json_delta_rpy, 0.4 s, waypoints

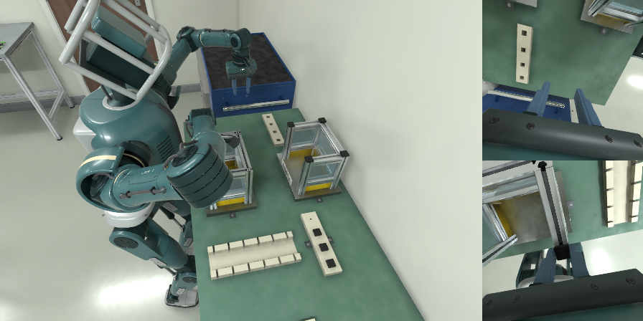R 248 -66 212, 0 0 -100, 18 -98 0, 24. L 360 331 261, 1 3 -100, -98 -18 -1, 43. Base. Camera 336 -628 857, 2 69 -73, 100 -2 0

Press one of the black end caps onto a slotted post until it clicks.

{"right": {"position": {"x": -1.1, "y": 0.0, "z": 0.0}, "rotation": {"roll": 0.1, "pitch": 0.0, "yaw": -0.1}, "grip": 0.39}, "left": {"position": {"x": 0.0, "y": 0.0, "z": 0.3}}, "base": {"forward": -0.2, "left": 0.2, "turn_left": 0.0}}
